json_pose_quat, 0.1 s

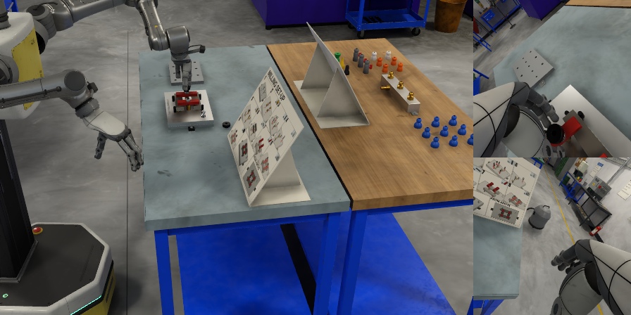R 503 -449 212, 0 0 -100, 94 -34 0, 104, tips 9 -10 133, 25 112 135, 6 113 135, -11 113 131. L 615 249 95, 1 -20 -98, 5 -98 20, 37, tips 14 -24 134, 25 -77 136, 7 -77 135, -11 -43 71. Base. Camera 842 -1718 1035, -1 84 -54, 100 2 0
{"right": {"position": [0.503, -0.449, 0.212], "rotation": [0.002, -0.819, -0.574, -0.001], "gripper": 0.104, "thumb": [0.009, -0.010, 0.133], "index": [0.025, 0.112, 0.135], "middle": [0.006, 0.113, 0.135], "ring": [-0.011, 0.113, 0.131]}, "left": {"position": [0.615, 0.249, 0.095], "rotation": [0.102, 0.994, 0.027, 0.004], "gripper": 0.037, "thumb": [0.014, -0.024, 0.134], "index": [0.025, -0.077, 0.136], "middle": [0.007, -0.077, 0.135], "ring": [-0.011, -0.043, 0.071]}, "base": [0.000, 0.000, 0.000]}

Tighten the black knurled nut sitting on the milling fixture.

{"right": {"position": [0.502, -0.449, 0.213], "rotation": [0.003, -0.819, -0.574, 0.000], "middle": [0.007, 0.113, 0.135]}, "left": {"position": [0.615, 0.250, 0.095], "rotation": [0.098, 0.995, 0.037, 0.003]}}
